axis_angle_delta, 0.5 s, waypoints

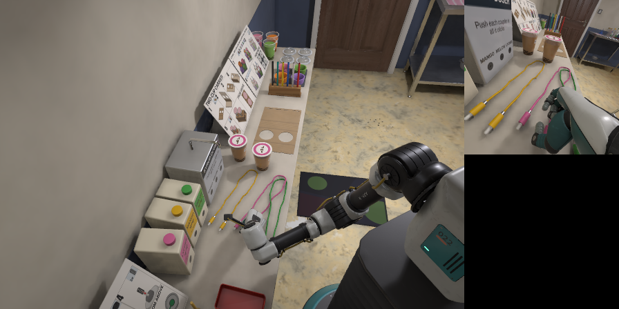R 326 -486 35, 26 -31 -92, -77 -64 0, 13, tips 17 27 106, 17 68 108, 6 43 74, -10 40 66, -21 39 60. Base. Camera 512 68 1099, -20 -65 -74, -91 40 -10

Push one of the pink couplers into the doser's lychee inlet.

position: -0.1 -1.1 0.2; rotation: 0.00 0.00 1.00 21.9; gripper: 1.1; thumb: 0.0 0.2 -0.1; index: 0.0 -0.3 -0.1; middle: 0.0 0.0 -0.1; ring: 0.0 0.0 -0.1; little: 0.0 0.0 -0.1
base: 0.0 0.0 0.0
